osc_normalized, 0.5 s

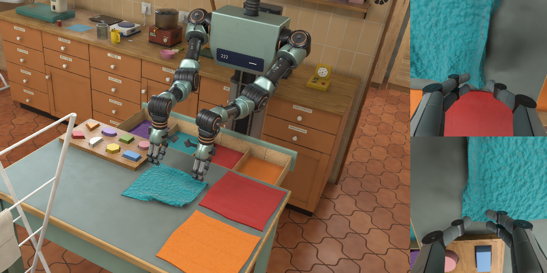R 645 -103 873, 2 1 -100, 100 0 2, 25, tips 0 -22 146, 12 20 147, -12 20 147. L 644 89 874, 2 -1 -100, -100 0 -2, 29, tips 0 23 145, 12 -23 147, -12 -23 147. Base. Camera 1820 575 1811, -79 -33 -52, -43 90 9

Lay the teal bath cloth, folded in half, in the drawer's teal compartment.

[0.006, -0.005, 0.039, 0.000, 0.000, 0.000, 0.55, 0.000, 0.000, 0.000, 0.000, 0.000, 0.000, 0.000, 0.000, 0.000, 0.005, -0.007, 0.035, 0.000, 0.000, 0.000, 0.55, 0.000, 0.000, 0.000, 0.000, 0.000, 0.000, 0.000, 0.007, -0.003, 0.000, 0.000, 0.000]
